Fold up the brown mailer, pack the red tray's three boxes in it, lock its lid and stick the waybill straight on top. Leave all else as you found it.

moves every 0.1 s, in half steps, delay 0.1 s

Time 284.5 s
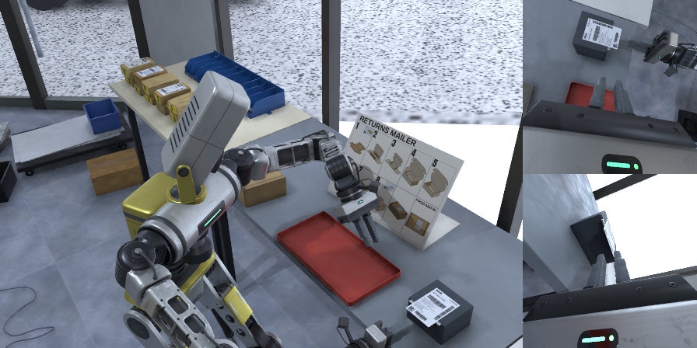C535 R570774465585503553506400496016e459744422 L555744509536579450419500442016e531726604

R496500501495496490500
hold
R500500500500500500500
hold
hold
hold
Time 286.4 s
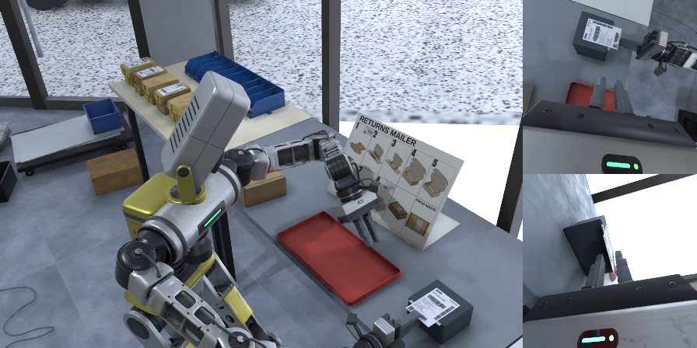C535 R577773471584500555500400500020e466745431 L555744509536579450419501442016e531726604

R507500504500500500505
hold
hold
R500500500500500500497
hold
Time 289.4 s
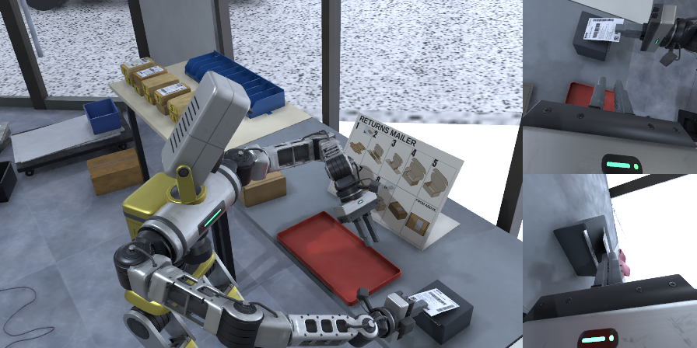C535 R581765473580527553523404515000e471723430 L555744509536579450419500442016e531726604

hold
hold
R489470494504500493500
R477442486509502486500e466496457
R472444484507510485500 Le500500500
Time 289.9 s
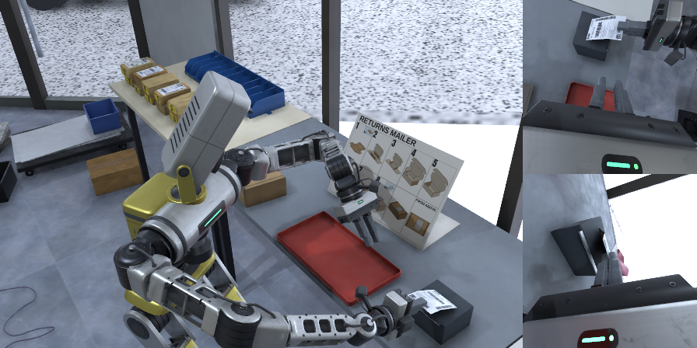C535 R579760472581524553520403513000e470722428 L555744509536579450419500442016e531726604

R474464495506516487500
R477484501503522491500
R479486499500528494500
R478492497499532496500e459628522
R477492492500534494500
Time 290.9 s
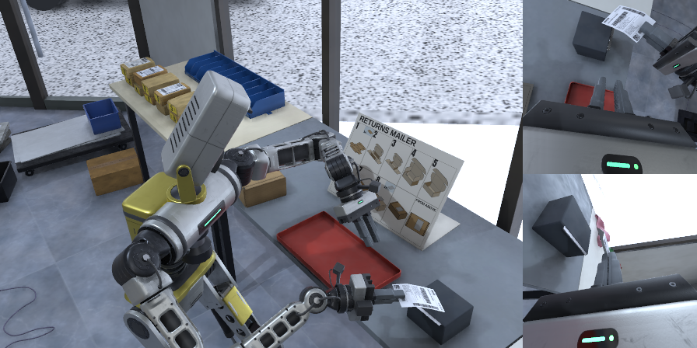C535 R565751470599510505510401504000e450766433 L555744509536579450419500442016e531726604

R468498508501534492500
R465498509500534494500
R465498509500534494500
R465498509500534494500
R465498511500534494500
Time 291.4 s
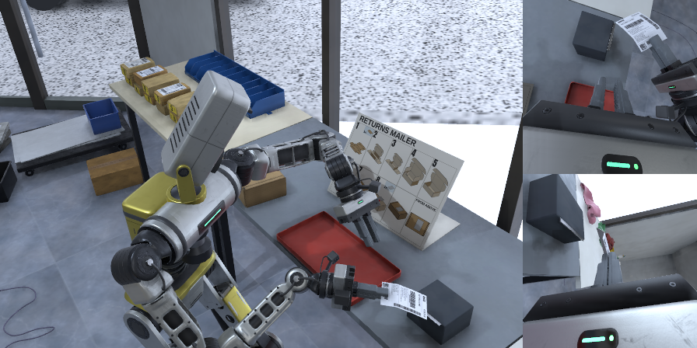C535 R556751471596504473505400501000e447779451 L555744509536579450419500442016e531726604

R465498511500534494500
R465500509500534494500e502508551
R475500504499524496500
hold
R498500499500502500500
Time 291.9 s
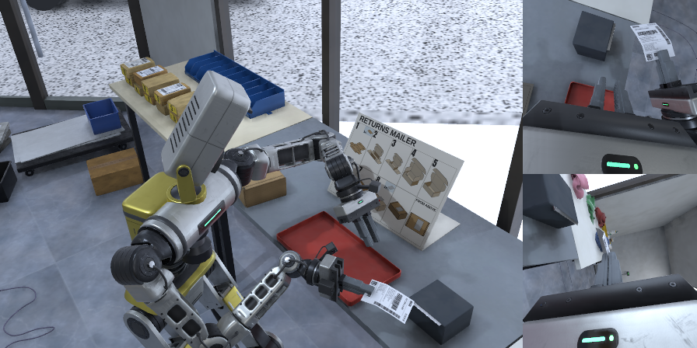C535 R548751473586500449500400500000e446782465 L555744509536579450419500442016e531726604

hold
hold
B496500500
B488500500
B477500500
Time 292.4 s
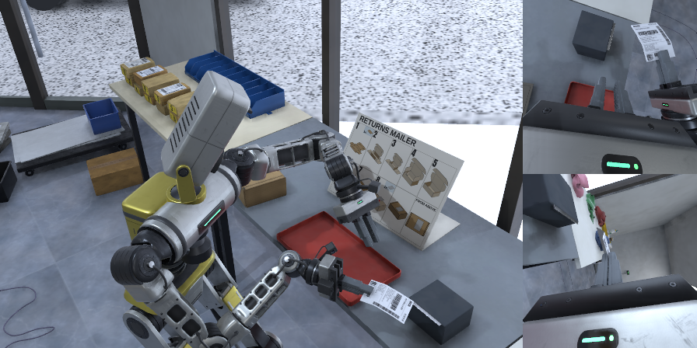C535 R547751473586500449500400500000e446782466 L554745509536579450419500442016e530726604

B467500500
B458500500
B451500500
B444500500
B439500500
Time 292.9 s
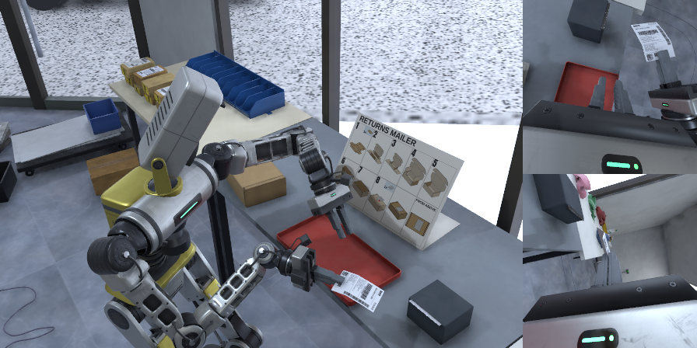C535 R529751484586500449500400500000e430782475 L536744520536579450419500442016e514726613

B435500500
B432500499
B431500499
B432500500
B435500500
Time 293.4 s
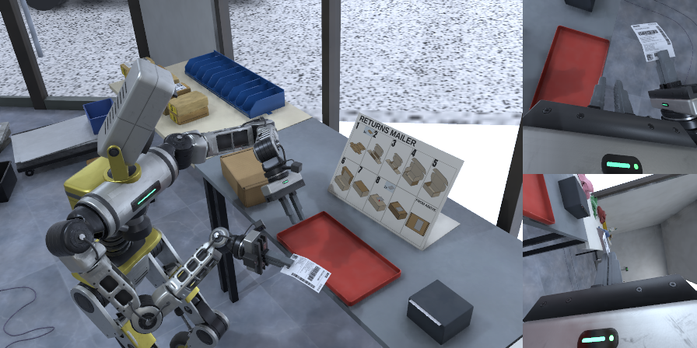C535 R497751502586500449500400500000e399782493 L504744538536579450419500442016e484726631

B439500500
B444500500
B450500500
B457500500
B466500500
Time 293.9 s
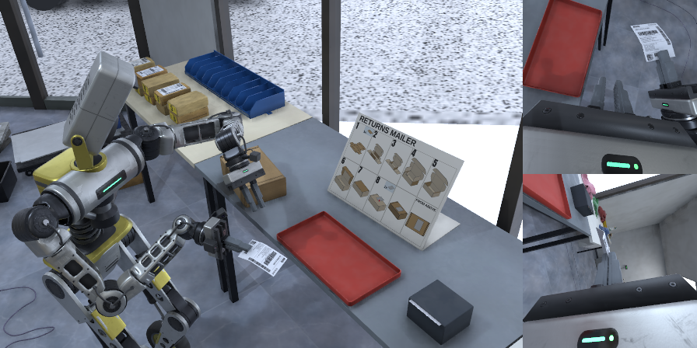C535 R471751517586500449500400500000e371782509 L478744553536579450419501442016e456726647

B475500500
B486500500
B495500501
B500500506
B501500516
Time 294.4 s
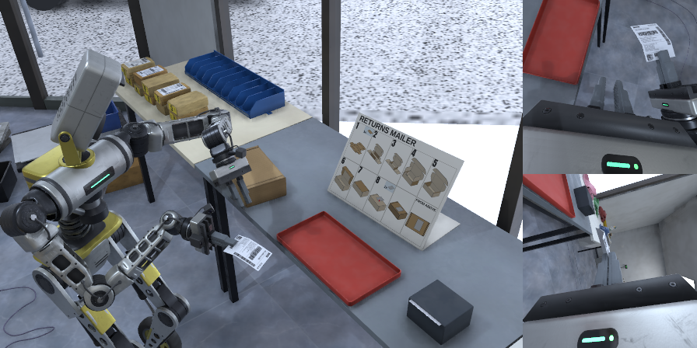C535 R463751522586500449500400500000e361782515 L470744558536579450419501442016e446726653

B500500527
R501500503 B499500536
R501500503 L499500502 B499500545
B500500554
R499500502 L499500502 B500500561
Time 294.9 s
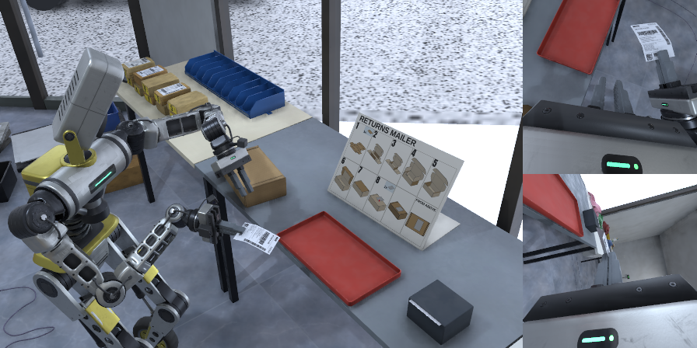C535 R469751538592500460500400500000e368782517 L471744574542579455427501432016e437726664

B500500567
R499500502 L499500502 B500500572
B500500577
B500500579
B500500581
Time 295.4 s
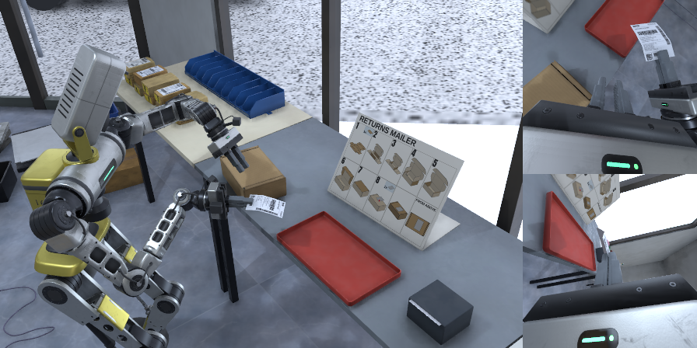C535 R474751573599500486500400500000e382782526 L467744609553579468447500415016e411726685

R500500500500498500500 B500500581
B500500579
B500500576
B500500572
B500500567
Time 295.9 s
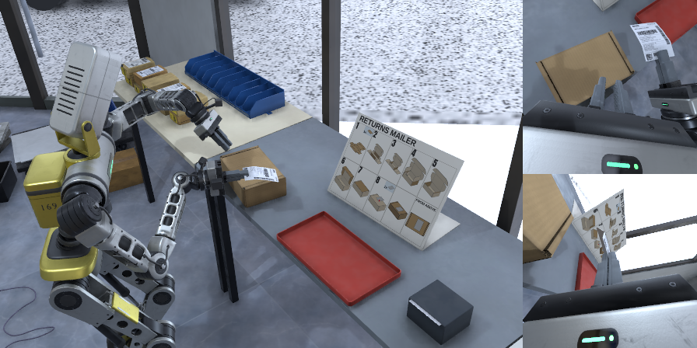C535 R469751612599500516500400500000e395782539 L452744644560579485475500403016e376726701

B500500561
B500500554
B500500546
R501500498 B500500537
L503500499 B500500527
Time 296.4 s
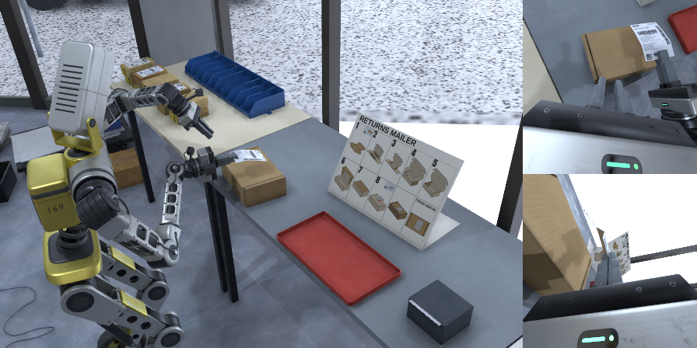C535 R459751637593500536500400500000e402782552 L435744665562579497495500400016e347726705

B500500516
R503500499 L503500499 B500500506
R503500499500502500500
R501500498
hold
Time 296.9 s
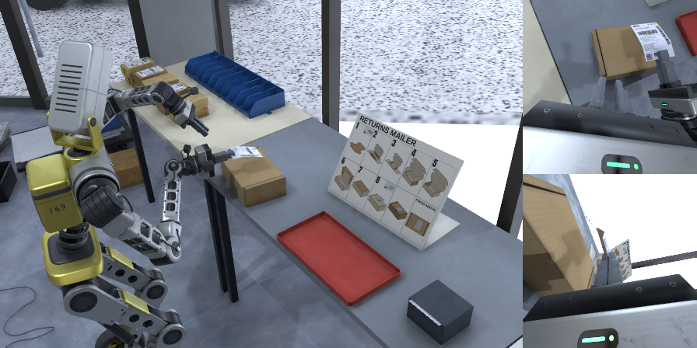C535 R457751642592500539500400500000e403782555 L432744668562579500499500400016e341726705

hold
hold
R504508501 L528498503499496504505
R509518503 L556496508499490508504
R514522503 L569496508499488510500
R512522502 L567496508499490510500
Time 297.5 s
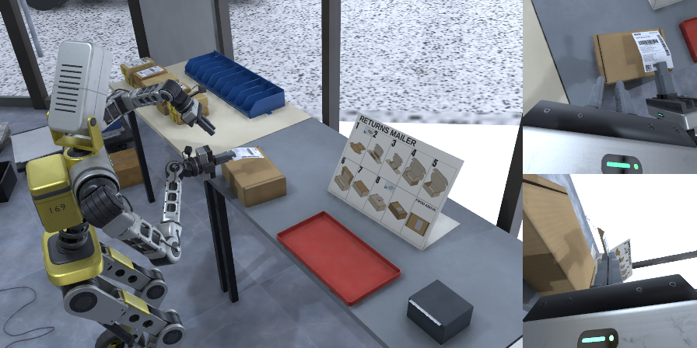C535 R458753642592500539500400500000e403782555 L440744669559581502504500400020e348726704

R509520503 L567494508499490510500
R512522502 L566494510501488509504
R510522501 L566496510501488509500
R509522503 L567496508499488508500
R509520503 L565498503499488508500
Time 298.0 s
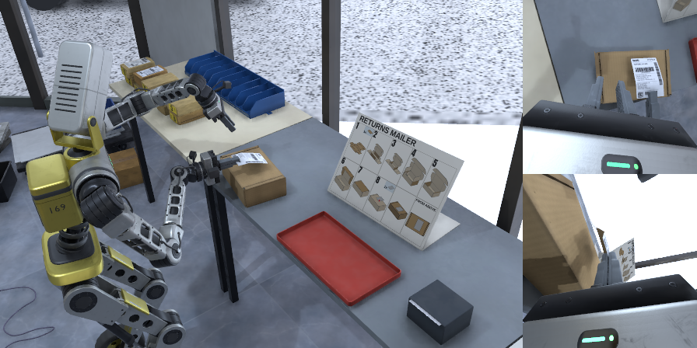C535 R461759643592500539500400500000e403783553 L458743672550586507514500401024e368724696

R512520502 L560504497499490510504
R512522502 L551514481499488510500
R511520504 L544526464497486509500
R506512502 L541532455497486509500
L541534455497488509504
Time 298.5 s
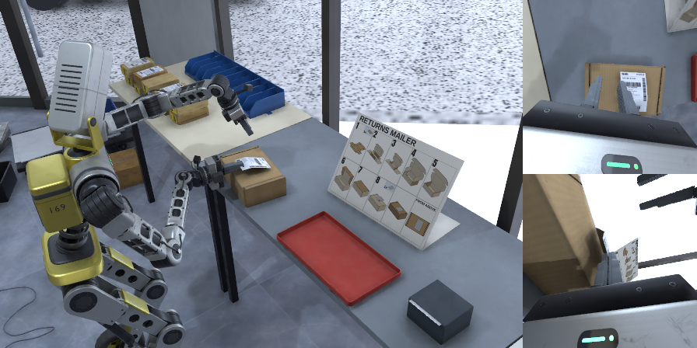C535 R464764643592500539500400500000e404783553 L472746667540591510525499403028e384721684

L541532455496488511500
L541532455496486511500
L541532455499486510500
L539532458499488510500
L524520472
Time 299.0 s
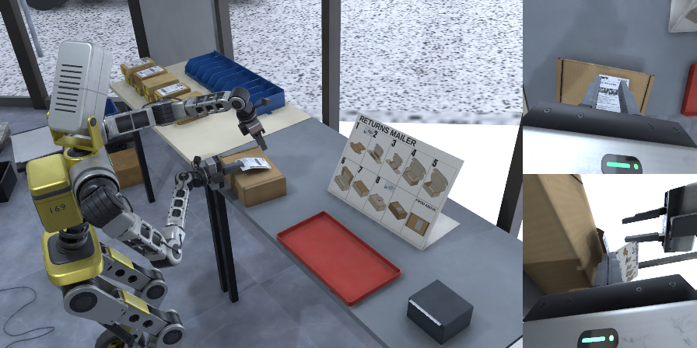C535 R464764643592500539500400500000e404783553 L484756654528595512538500407032e400719661

L508506490499498502505
hold
L499500502498500499497
L500500500
hold
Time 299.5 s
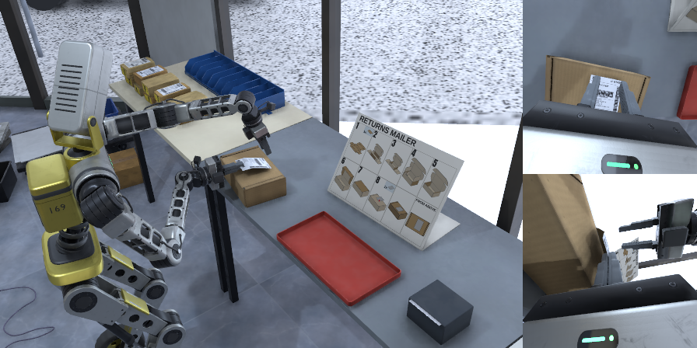C535 R464764643592500539500400500000e404783553 L485757652527596511539500408035e401719659

hold
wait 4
R500506500 L498514499
R500512500499500502500 L498530499
R498514499497500508500 L497538501e497514509
R496512499496500511500 L499534502
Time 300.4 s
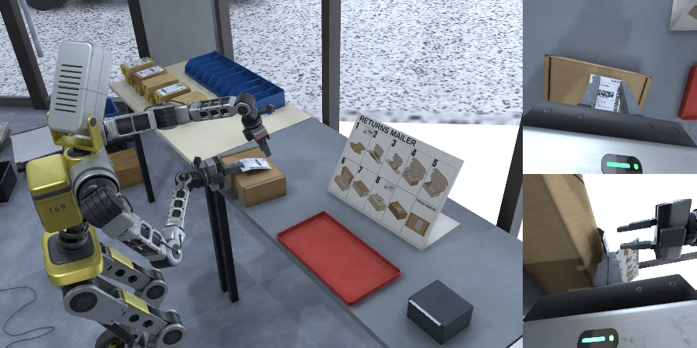C535 R464766643592500539500400500000e404783552 L485760652527596511539500408035e401721659

R494510498493500515500 L500530500
R497510497493500515500 L500528500
R498506499 L500518500
L500506500
hold
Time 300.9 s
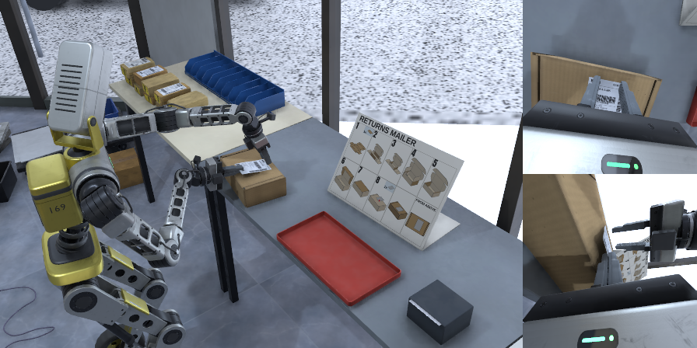C535 R463768643591512539511401505000e402783553 L485768652527596511539500408035e400724660

hold
L500510500
L500520500
L500524500
L500520500
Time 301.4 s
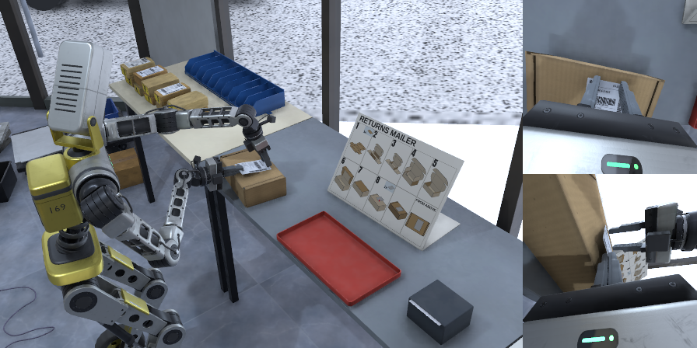C535 R463768643591512539511401505000e402783553 L485771652527596511538500408035e400725660

L500512500
hold
hold
R498498499499500502514
R498496499499500502508
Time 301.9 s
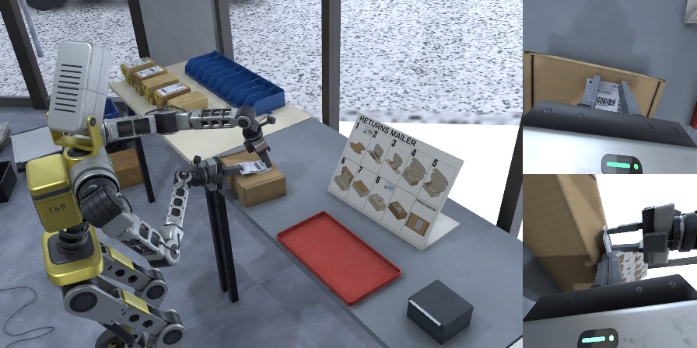C535 R463768643591512539511401505000e402783553 L485771652527596511539500408035e400726660

R500498500500500500500
R498502499500500500503
R492500497
R484498492
R472498489
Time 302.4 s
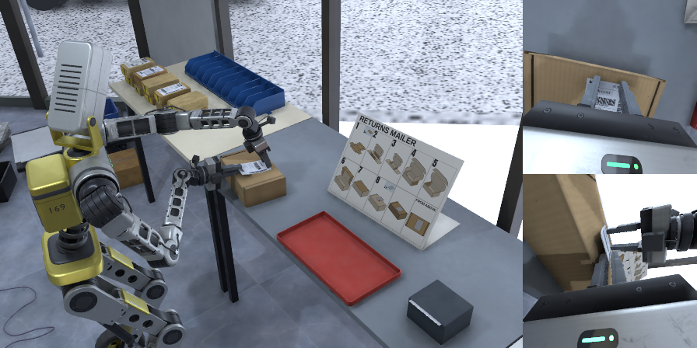C535 R461768642591513539512401505008e402783553 L485771652527596511539500408035e400726660

R463498485500500500508
R456496481501500498500
R451494475501500496508
R449494464501500496500
R453496457501502496500
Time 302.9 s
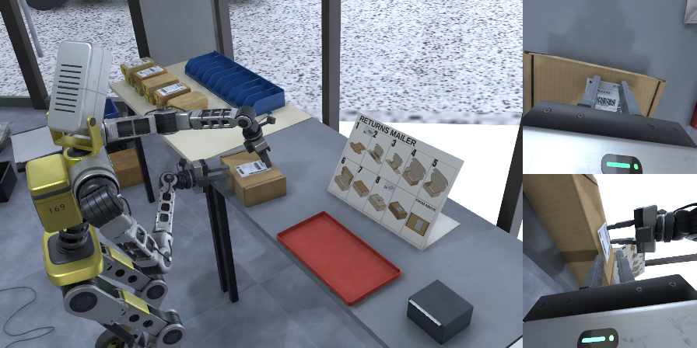C535 R450766637591511539510401504024e396786549 L485771652527596511539500408035e400726660

R472498470
R491500489501500498500
hold
hold
hold
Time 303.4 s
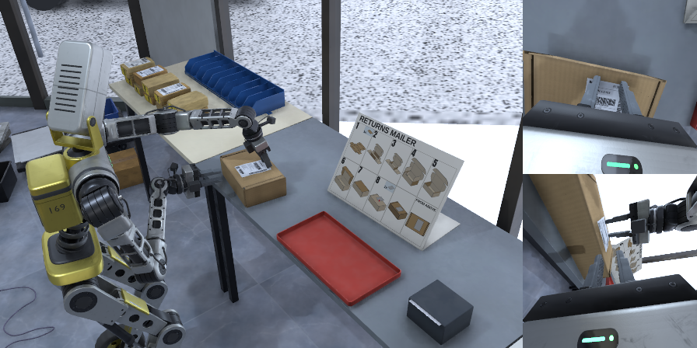C535 R444766631592509539508400504024e392789543 L485771652527596511539500408035e400726660

hold
R504500501
R506502502
hold
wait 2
R506500483500500500507e510502482 L497498501
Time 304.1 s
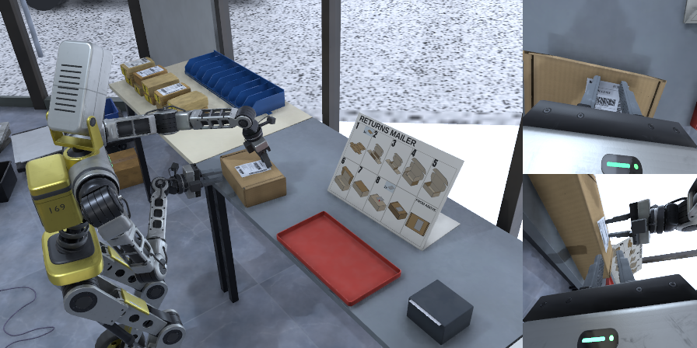C535 R445766632592509539508400504024e393789543 L485771652527596511539500408035e400726660

R510498463500500500514 L494484498
R513498454 L476480490
R513498456500500500507 L454484480
R512498458 L449500481
R513498456500500500508 L461510485
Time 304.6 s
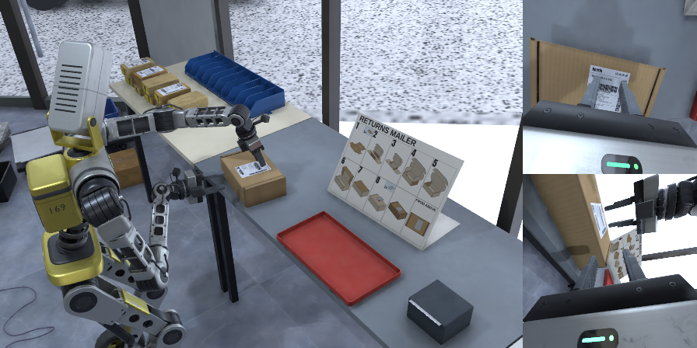C535 R448765622592509539508400504045e395789535 L478768650527596511539500408035e397727666

R515498455 L478520490
R515498456500500500507 L491526497
R515500456 L497518497
R512500458 L498508499
R509500473 L498496499
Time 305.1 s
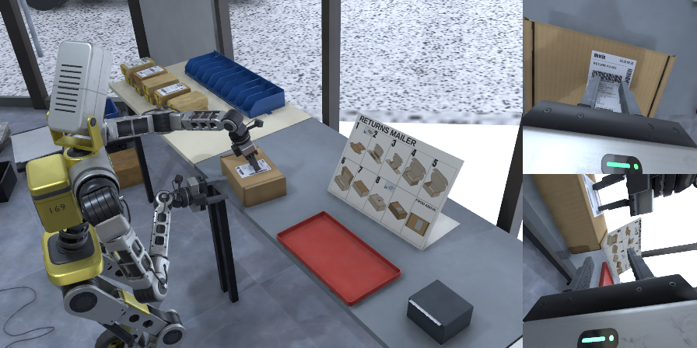C535 R452765609591509540508400504060e396788521 L474771648528595511539500408035e394730670

L494484498
L478480490500500500500e492490516
Re504498501 L460486482
L453500482
L461510485
